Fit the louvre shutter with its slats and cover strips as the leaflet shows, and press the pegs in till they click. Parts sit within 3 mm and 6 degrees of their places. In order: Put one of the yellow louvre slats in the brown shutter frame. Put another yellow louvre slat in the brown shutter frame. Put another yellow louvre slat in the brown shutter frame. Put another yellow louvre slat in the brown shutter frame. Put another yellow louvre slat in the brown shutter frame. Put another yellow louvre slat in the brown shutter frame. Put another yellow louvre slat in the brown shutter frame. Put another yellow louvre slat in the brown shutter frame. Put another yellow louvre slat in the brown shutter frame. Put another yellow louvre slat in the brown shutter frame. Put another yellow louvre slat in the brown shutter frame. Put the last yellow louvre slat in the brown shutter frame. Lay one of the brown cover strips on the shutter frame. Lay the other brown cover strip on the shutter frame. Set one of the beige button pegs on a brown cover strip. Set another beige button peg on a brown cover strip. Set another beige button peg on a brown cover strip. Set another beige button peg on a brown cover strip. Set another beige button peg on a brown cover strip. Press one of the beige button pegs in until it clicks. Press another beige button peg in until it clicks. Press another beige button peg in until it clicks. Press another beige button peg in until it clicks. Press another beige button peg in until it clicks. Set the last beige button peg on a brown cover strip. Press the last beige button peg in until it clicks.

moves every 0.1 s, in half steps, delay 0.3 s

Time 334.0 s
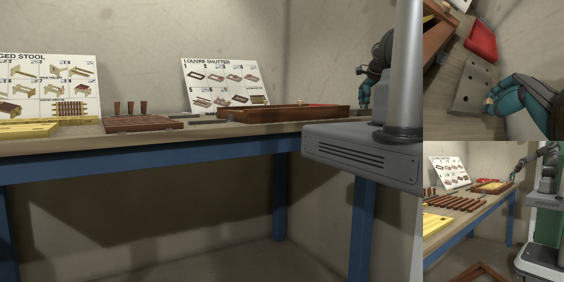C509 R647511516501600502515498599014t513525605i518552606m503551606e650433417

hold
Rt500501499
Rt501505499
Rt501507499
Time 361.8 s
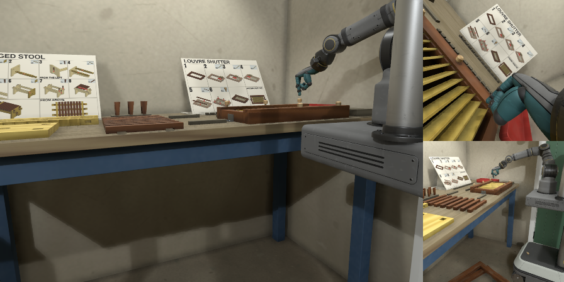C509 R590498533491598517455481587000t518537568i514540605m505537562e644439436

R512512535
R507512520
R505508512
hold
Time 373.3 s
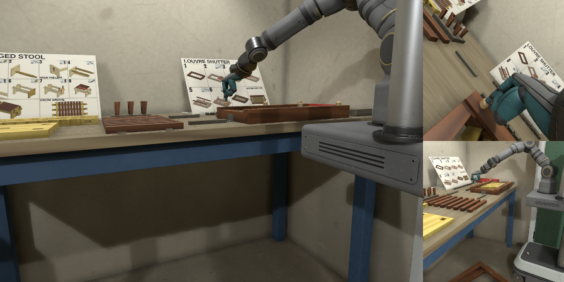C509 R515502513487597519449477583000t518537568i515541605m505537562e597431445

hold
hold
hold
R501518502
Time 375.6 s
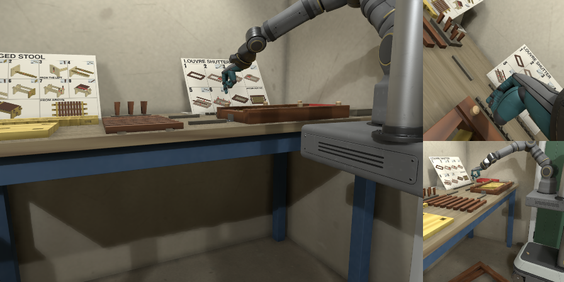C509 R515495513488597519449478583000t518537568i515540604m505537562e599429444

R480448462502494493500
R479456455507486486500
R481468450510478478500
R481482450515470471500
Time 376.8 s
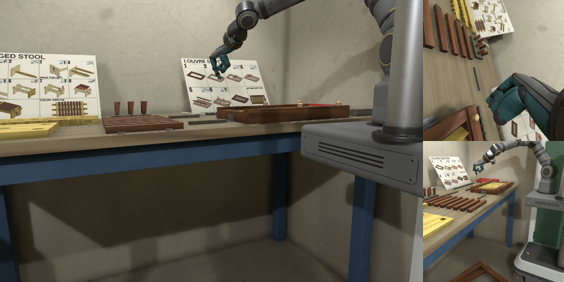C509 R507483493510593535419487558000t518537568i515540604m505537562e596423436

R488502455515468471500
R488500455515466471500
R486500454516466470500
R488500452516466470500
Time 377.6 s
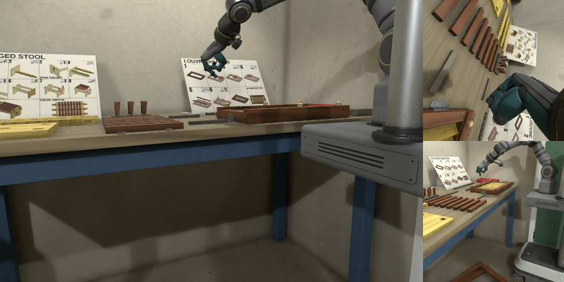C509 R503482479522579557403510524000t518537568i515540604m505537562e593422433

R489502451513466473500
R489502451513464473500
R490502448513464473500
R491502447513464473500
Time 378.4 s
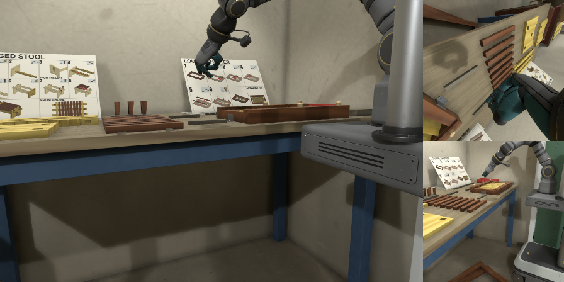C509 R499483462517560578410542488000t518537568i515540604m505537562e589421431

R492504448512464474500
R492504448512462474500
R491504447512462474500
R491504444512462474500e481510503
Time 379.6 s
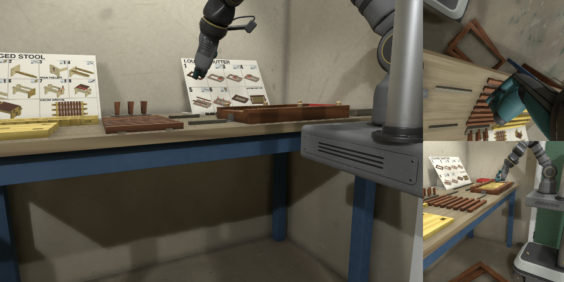C509 R494485434482540590461581456000t518537568i515540604m505537562e581423429

R492502448510462475500
R491502450510464475500
R492502454509466477500
R497500469507478483500
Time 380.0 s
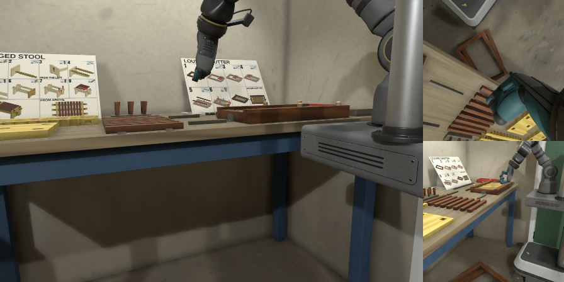C509 R492485425468538587484588456000t518537568i515540604m505537562e576425428

hold
R502498499
hold
hold
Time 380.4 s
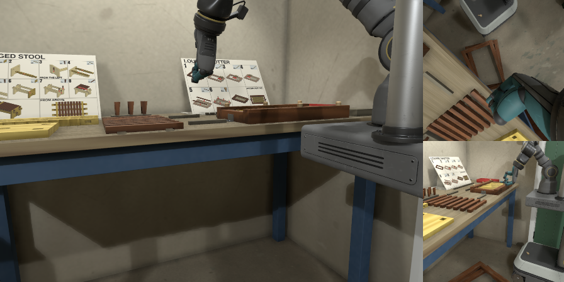C509 R490486417457538582505592460000t518537568i515540604m505537562e572427426

R502500496500496497500
R501498492502492496500
R501498492e493506504
R500498494
hold
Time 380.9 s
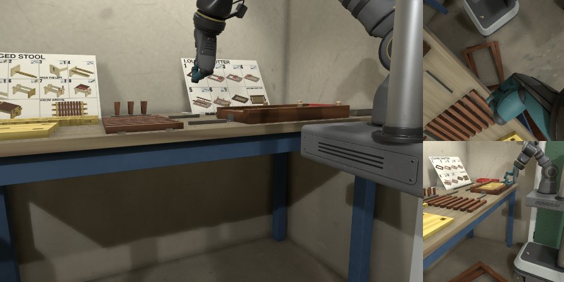C509 R490486416456538582507592461000t518537568i515540604m505537562e571427426

hold
hold
hold
R503498503
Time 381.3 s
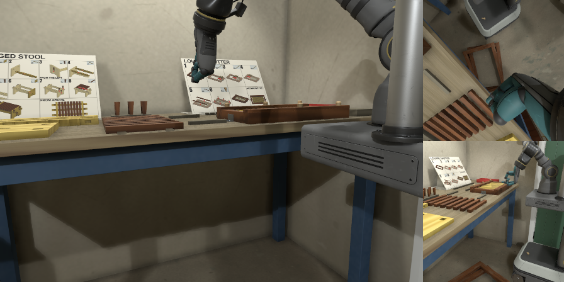C509 R489486415454538580509592462000t518537568i515540604m505537562e570428427

hold
hold
hold
R501498502
hold
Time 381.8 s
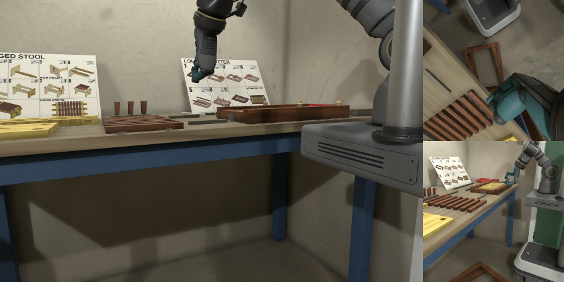C509 R489486415454538580509592462000t518537568i515540604m505537562e570427427

hold
Rt500500502i499502501
Rt499498515i498514504
Rt498484532i498531503
Rt496464534i499541499
Rt496455522i500536496
Rt497466508
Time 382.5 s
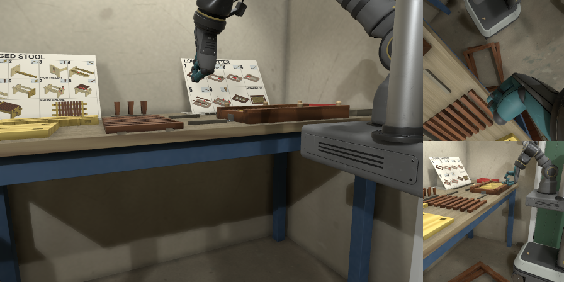C509 R489486415454538580509592462000t517537575i513548607m505537562e571427427

Rt499481500
Rt500492499i500507498
hold
hold
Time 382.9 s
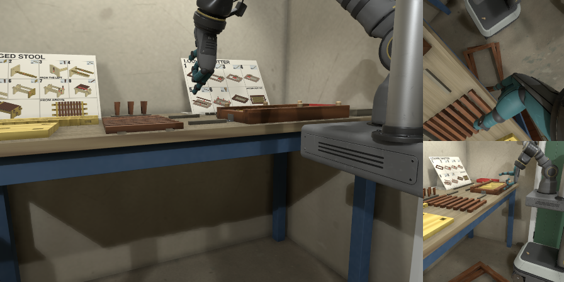C509 R489486415454538580509592462055t513493604i513584605m505537562e571427427

R503504503
R503514503e500516500
R501528502e500530500
R501542502e500544500
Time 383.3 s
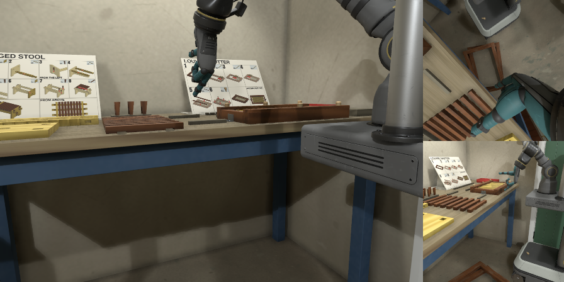C509 R489486415454538580509592462060t513490603i513589604m505537562e570427427

R501552502e500550500
R501562502e498554501
R501560502e498554501
R503554500e498552501
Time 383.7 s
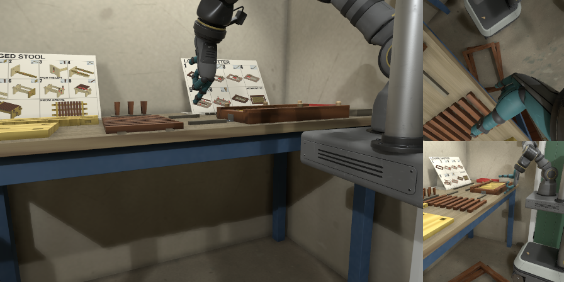C509 R489492415454538580509592462061t513489603i513589604m505537562e570434427

R503548500e500550500
R503548500e500550500
R501546502e502550499
R501548502e500552500
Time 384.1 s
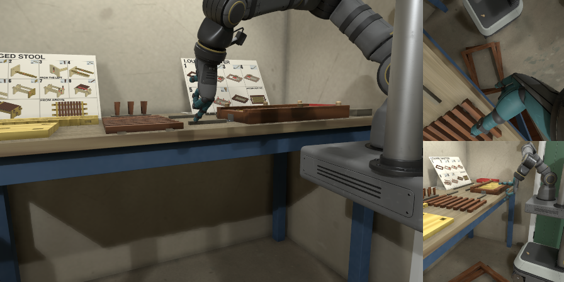C509 R489501415454538580509592462061t513489603i513589604m505537562e570441427

R501550502e500552500
R501550502e500552500
R501550502e500552500
R501550502e500552500
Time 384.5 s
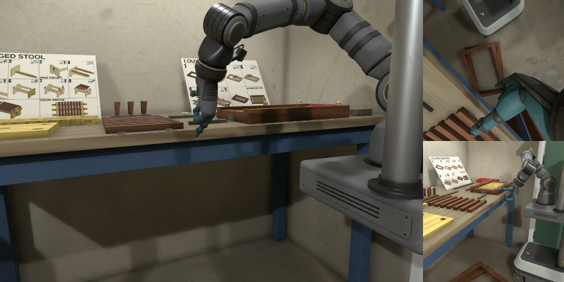C509 R490510415454538580509592462061t513489603i513589604m505537562e570449427

R501550502e500552500
R501552502e500552500
R501552502e500552500
R501550502e500552500
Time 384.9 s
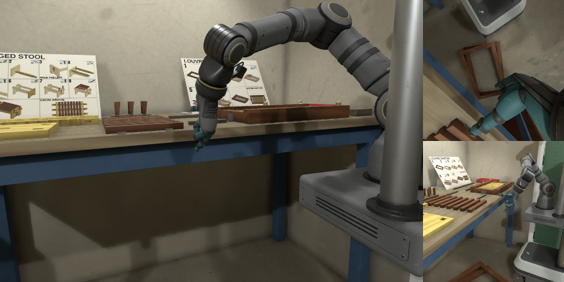C509 R489519415454538580509592462061t513489603i513589604m505537562e570458427

R501550502e500552500
R501548502e503552500
R501542502e503552500
R501532502e504544499
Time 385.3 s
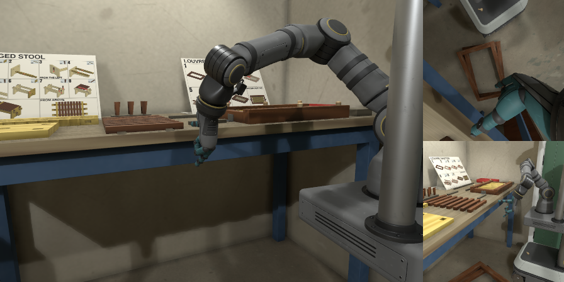C509 R489529415454538580509592462061t513489603i513589604m505537562e570469427

R501518502
hold
hold
hold
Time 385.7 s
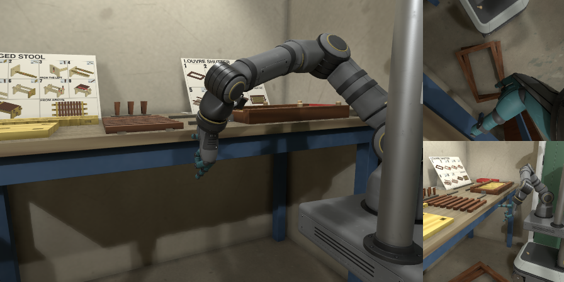C509 R489535415454538580509592462061t513489603i513589604m505537562e571477426

R503502500
R503516500498498494500
R506548495493496485500
R512600487482494470500e464536510
R527658474475490456500e444556509
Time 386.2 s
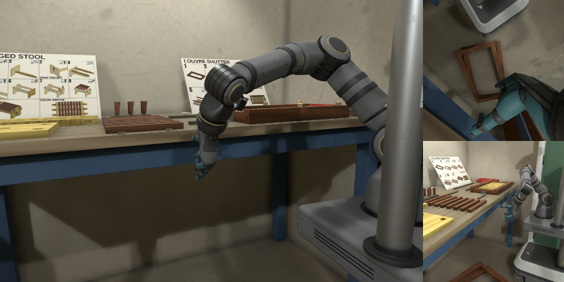C509 R489536415454538580509592462061t513489603i513589604m505537562e570477426

R550710460469486440500e426578506
R581750443467484425500e412600497
R622772434466482415500e405620482
R665778431472482410500e409634465
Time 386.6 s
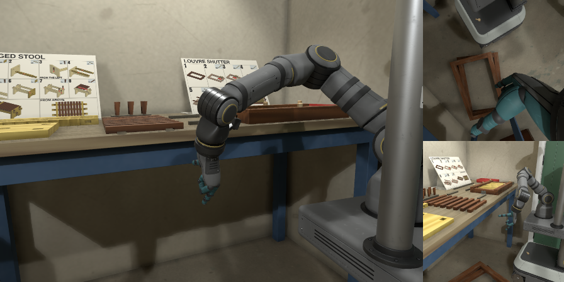C509 R493560411462557572532582452061t513489603i513589604m505537562e562486428

R703764441478480411500e421642449
R727736459485480412500e436644439
R735696484492482420500e455636433
R723652510499484432500e472622434
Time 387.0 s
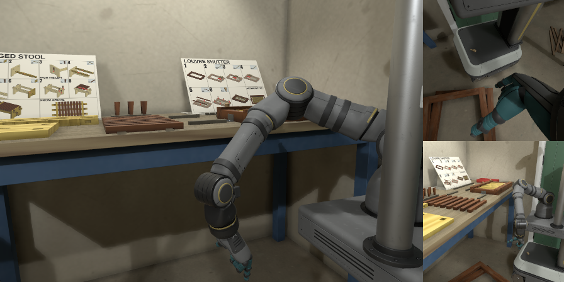C509 R514602400487579559567551447061t513489603i513589604m505537562e550501425

R695612527505486445500e487602442
R652574535507488459500e496578453
R601544529506492473500e500552466
R553520518e500526482
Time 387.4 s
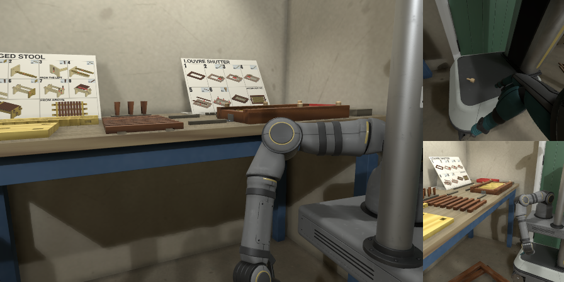C509 R558637399521579558589509455061t513489603i513589604m505537562e540529411

R519506507
R504500502499500498500
hold
hold
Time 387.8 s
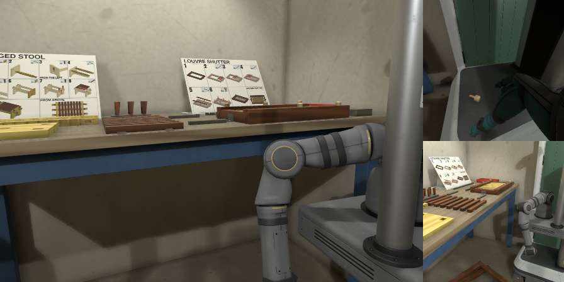C509 R572643402528574561591500458061t513489603i513589604m505537562e540536407

hold
hold
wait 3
R503502503t500509501i500496501
R508506506t500514501i500491501
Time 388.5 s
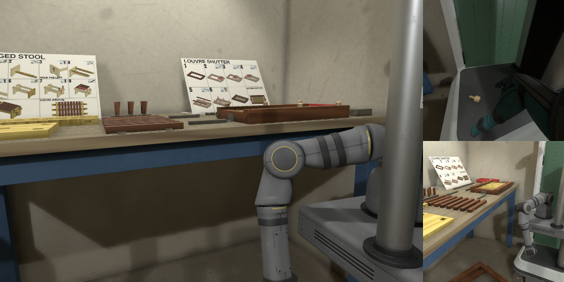C509 R572643402528574561591499458061t513489603i513589604m505537562e540536407

R518510511500502500500t500516501i500489501
R526512517t500513500i500487500
R531514521t500513500i500487500
R534516521500502500500t500512500i500487500
R535518520t500507500i500489500
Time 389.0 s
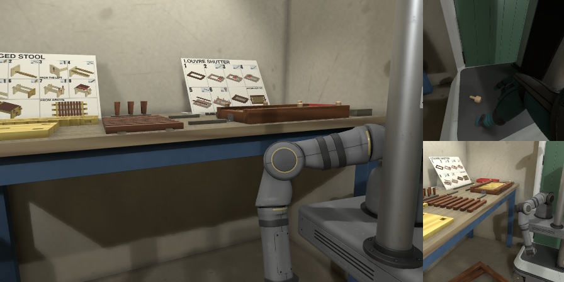C509 R574644404529574560591499458039t513505604i513577605m505537562e540537408

R534518521i500495500
R530518519500502500500t500502500i500496500
R523518514t500498500i500499500
R515518511t500503500i500494500m500500499
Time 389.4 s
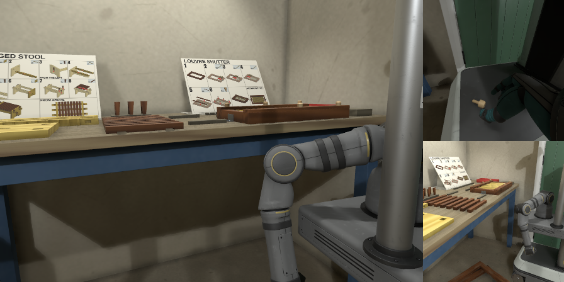C509 R579647407530574560590499457023t513515604i513564605m505537562e541539409

R509518508t500501500i500499500m500500501
R505514506t500503500i500497500m501500500
R504510505t500501500i500501500m500500501
hold
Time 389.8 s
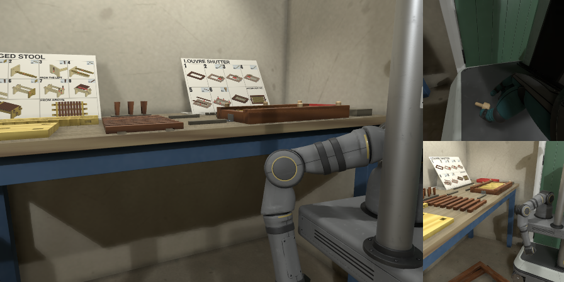C509 R583650409530574560590499456020t513516604i513561605m505537562e542542410

hold
hold
R501502502
R503504500
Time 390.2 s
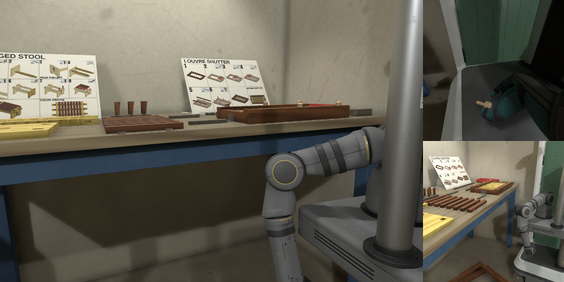C509 R583652410530574560590499456019t513517604i513561605m505536562e542544411

R504508502
R505510503
R505512503
R504510502
R503508500
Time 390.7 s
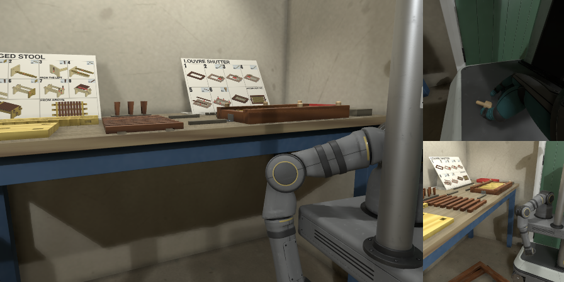C509 R584653410530574560590499456019t513517604i513561605m505536562e542545410

R501506502
hold
hold
hold
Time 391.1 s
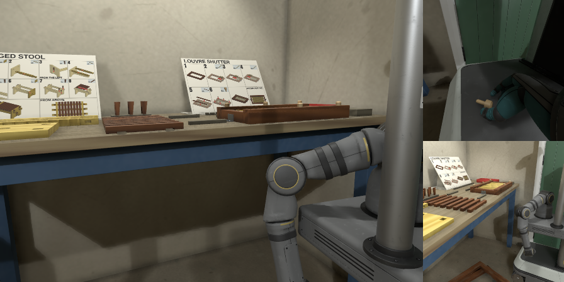C509 R584655411530574560590499456019t513517604i513561605m505536562e543546410

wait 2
Rt500503500i500498500
Rt500505500i500495500
hold
Rt500504500i500495500
Rt500504500i500495500
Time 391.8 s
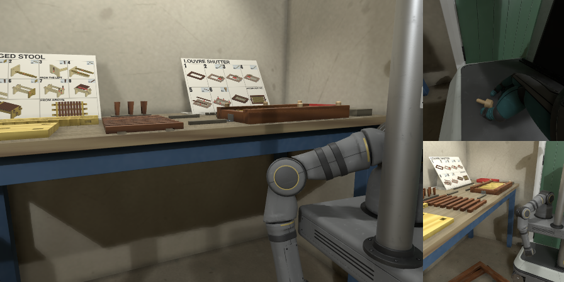C509 R584655411530574560590499456017t513518604i513560605m505536562e543547410

Rt500504500i500495500
Rt499504500i500495500
Rt499504500i500495500
Rt499500500i500498500
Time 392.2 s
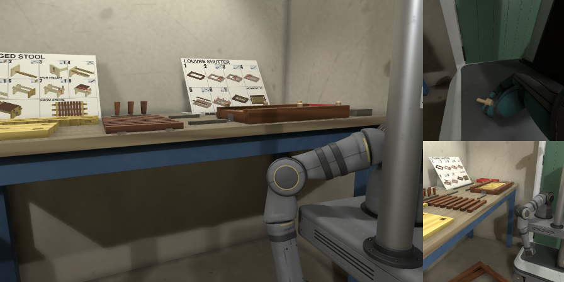C509 R584655411530574560590499456008t513524605i513554605m505536562e543547410

Rt500504499i500496499m500500499
Ri501496498m500500497
Rt501507498i501494498
Rm500500497
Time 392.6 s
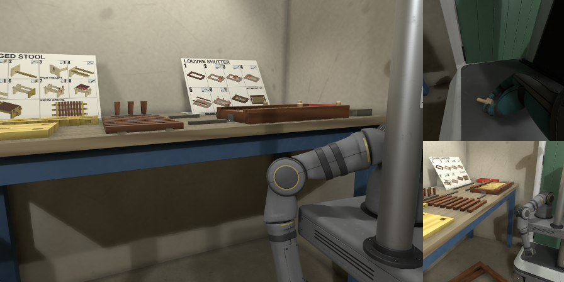C509 R584655411530574560590499456006t513525605i513552606m505536562e543547410

Rm500500497
R500500500
Rm500500498
Ri500494499m500500498
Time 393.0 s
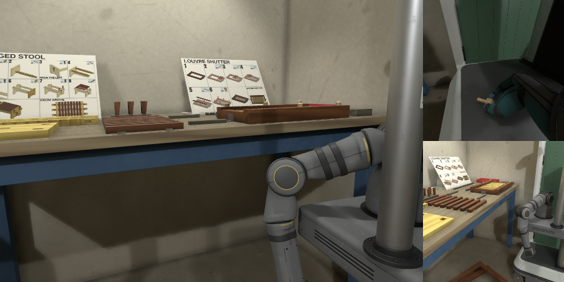C509 R584655411530574560590499456005t513526604i513551605m505537559e543547410

hold
hold
R500498500
R500496500
R500494500
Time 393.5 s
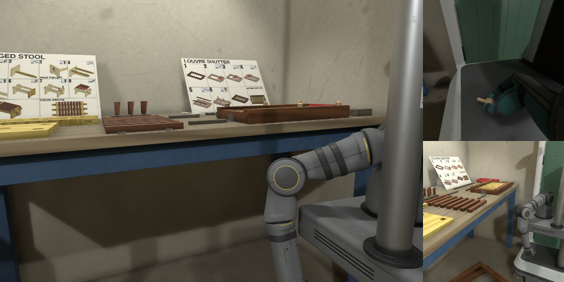C509 R584655411530574560590499456005t513527604i513551606m505537556e543547410

R500490500i501493498
R500490500
R501490502
R501492502
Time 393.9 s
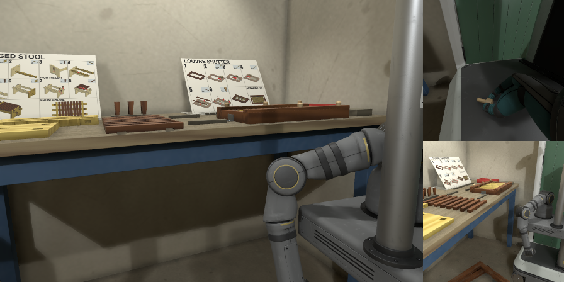C509 R584655411530574560590499456005t513527604i513551606m505537556e543546410

hold
R498496501
hold
hold
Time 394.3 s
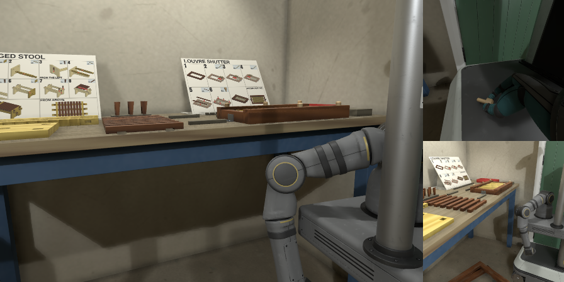C509 R584653411530574560590499456005t513526604i513551606m505537556e542545411

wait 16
R496498501500498503500
R486494502501498504500t499506499
R470490502502498506500
R457486503502500509500
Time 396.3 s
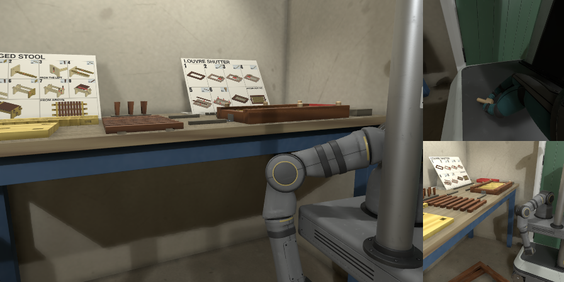C509 R584653411530574560590499456005t513526604i513551606m505537556e542545411

R446484505505500512500
R439482506506500513500
R437482504506498513500
R435480501505498515500
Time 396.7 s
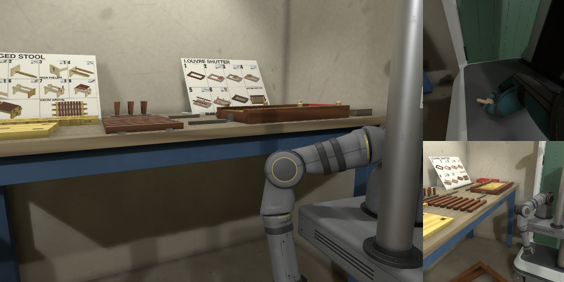C509 R577651411526575561590504457005t512526605i513551606m505537556e541541410

R426476500504498517500
R418470500507500520500
R411464498508500522500
R408458495507500523500
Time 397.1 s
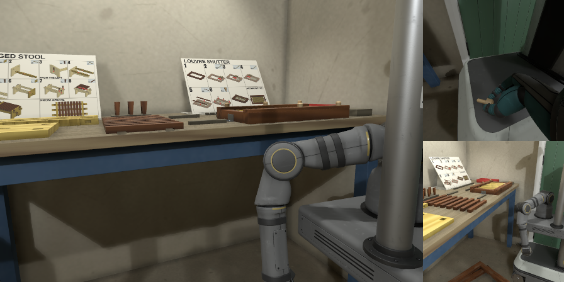C509 R566648412519574564590513458005t512526605i513551606m505537556e540536409

R404452490507500526500
R400446489508500530500
R400438486509500532500t502506499
R401432483509502535500
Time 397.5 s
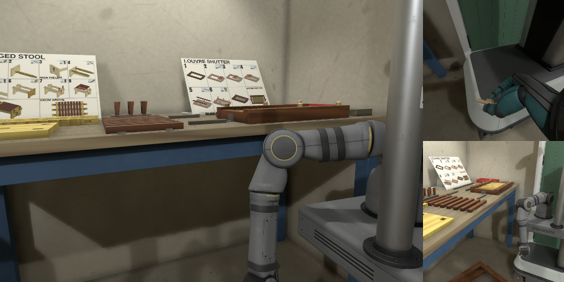C509 R552642411510574567587525459005t512526605i513551606m505537556e539530408

R404422480509504535500
R405416476507506536500
R412410475506506537500e518420471
R420408474504506539500
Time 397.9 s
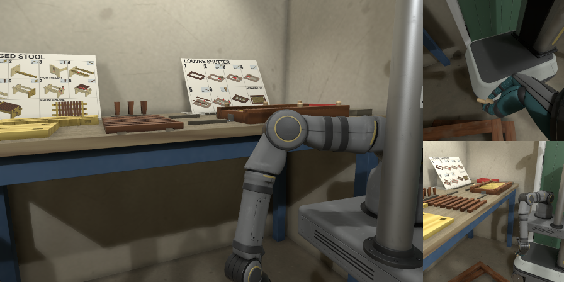C509 R532630408495570571579546460005t513526605i513551606m505537556e540516404

R421404476504508539500
R421400479503510540500
R422394483503512540500
R426388488500514540500
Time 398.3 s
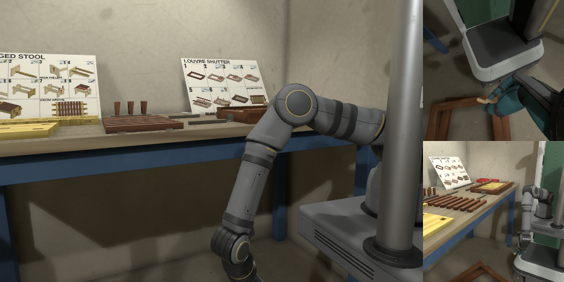C509 R519616404484566573567561459005t513526605i513551606m505537556e542506400

R430384489498516541500
R435380493496518541500
R441376493494518542500
R445372495494518542500
